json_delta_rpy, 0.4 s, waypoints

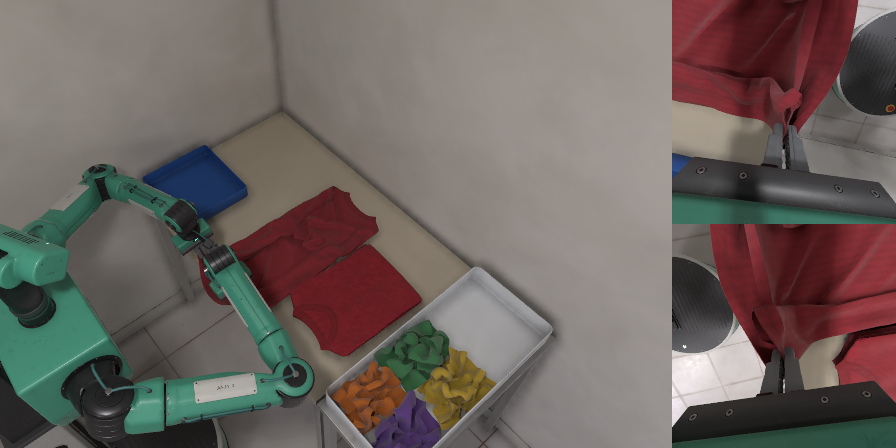R 497 -56 119, 12 0 -99, 99 0 12, 4. L 494 150 118, 12 0 -99, -99 0 -12, 5. Base. Camera 179 -884 1543, 39 47 -79, 77 -64 0

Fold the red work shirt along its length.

{"right": {"position": {"x": 40.8, "y": -9.3, "z": 44.3}, "rotation": {"roll": -0.3, "pitch": 0.1, "yaw": 0.1}, "grip": 0.02}, "left": {"position": {"x": 40.3, "y": -8.4, "z": 44.2}, "rotation": {"roll": -0.1, "pitch": 0.0, "yaw": 0.0}, "grip": 0.02}, "base": {"forward": 0.1, "left": 0.0, "turn_left": 0.0}}
